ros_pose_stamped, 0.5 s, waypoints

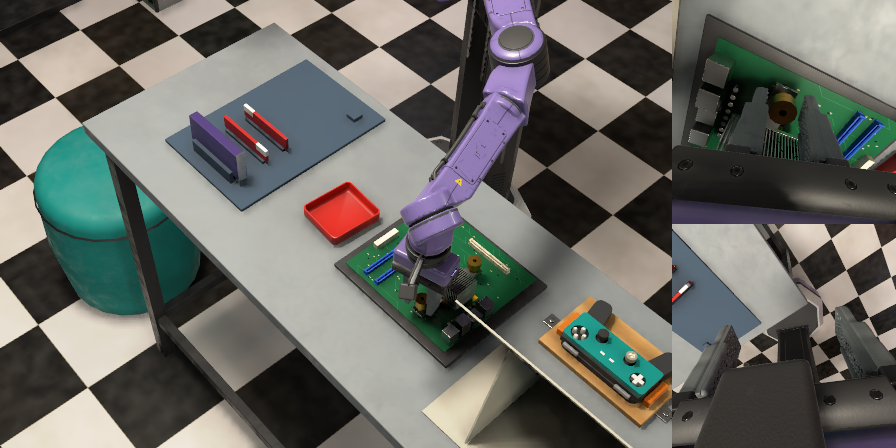R 544 -40 333, 0 0 -100, 0 -100 0, 94. L 359 770 68, 0 0 -100, 65 -76 0, 32. Base. Camera 733 1596 1325, -17 -62 -76, -96 27 0
right_pose: {position: {x: 0.5440, y: -0.0403, z: 0.3329}, orientation: {x: 1.000, y: 0.000, z: 0.000, w: 0.000}}
right_gripper: {position: 0.0940}
left_pose: {position: {x: 0.3586, y: 0.7701, z: 0.0680}, orientation: {x: 0.938, y: 0.346, z: 0.000, w: 0.000}}
left_gripper: {position: 0.0315}
base: {forward: 0.0000, left: 0.0000, turn_left: 0.000}

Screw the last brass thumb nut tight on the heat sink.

right_pose: {position: {x: 0.5438, y: -0.0406, z: 0.3331}, orientation: {x: 1.000, y: 0.000, z: 0.000, w: 0.000}}
left_pose: {position: {x: 0.3585, y: 0.7705, z: 0.0684}, orientation: {x: 0.801, y: 0.599, z: -0.001, w: 0.000}}
base: {forward: 0.0002, left: 0.0000, turn_left: 0.000}
